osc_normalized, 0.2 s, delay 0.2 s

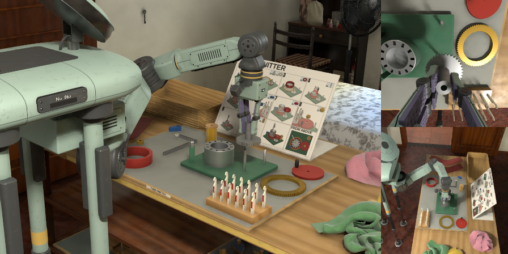R 641 -166 179, 0 -1 -100, 1 -100 1, 20. Base. Camera -648 -1124 763, 69 64 -34, 68 -73 1

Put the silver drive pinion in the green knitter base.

[0.000, 0.000, 0.000, 0.000, 0.000, 0.000, 1.00, 0.000, 0.000, 0.000]
